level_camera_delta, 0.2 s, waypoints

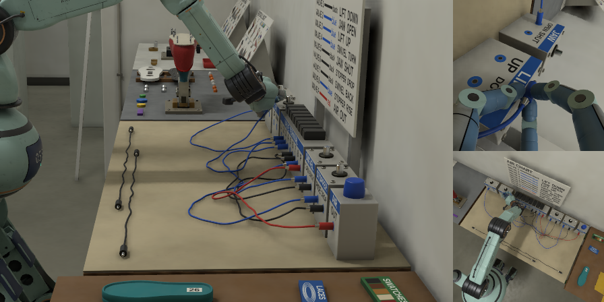R 132 441 2043, 33 36 87, 30 -92 26, 9, tips 0 -13 145, 10 6 145, -10 7 145. Base. Camera 1344, 1 28 96, 100 -2 0

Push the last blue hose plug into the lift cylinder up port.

R485493502505509504491t500513493i484492489m516489489 B500499500
